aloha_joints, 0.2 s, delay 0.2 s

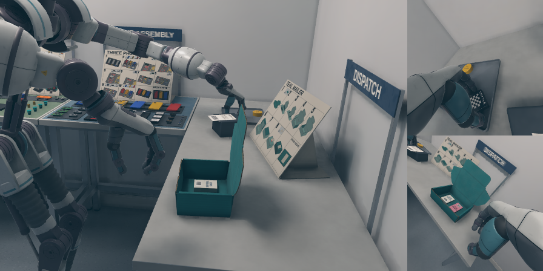R joints 64 107 -62 126 86 -35 7, 483 -493 1050, 0 0 -100, 95 32 0, 36, tips 21 30 153, 30 86 154, 6 86 154. L joints 76 61 -73 91 37 -70 82, 765 491 877, 0 0 -100, -74 -68 0, 65, tips 21 -15 153, 30 -100 155, 5 -101 155. Torso joints 515. Base. Camera 672 -1303 1447, -3 93 -36, 100 5 4
[1.319, 1.060, -1.273, 1.592, 0.643, -1.229, 1.439, 0.55, 0.021, -0.015, 0.153, 0.030, -0.100, 0.155, 0.005, -0.101, 0.155, 1.119, 1.859, -1.084, 2.207, 1.503, -0.603, 0.125, 0.30, 0.021, 0.030, 0.153, 0.030, 0.086, 0.154, 0.006, 0.086, 0.154, 0.515, 0.000, 0.000, 0.000]

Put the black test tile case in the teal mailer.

[1.319, 1.060, -1.272, 1.593, 0.643, -1.230, 1.439, 0.46, 0.021, -0.020, 0.153, 0.030, -0.095, 0.155, 0.005, -0.095, 0.155, 1.119, 1.859, -1.084, 2.208, 1.503, -0.602, 0.124, 0.30, 0.022, 0.030, 0.153, 0.030, 0.086, 0.154, 0.006, 0.087, 0.154, 0.515, 0.000, 0.000, 0.000]
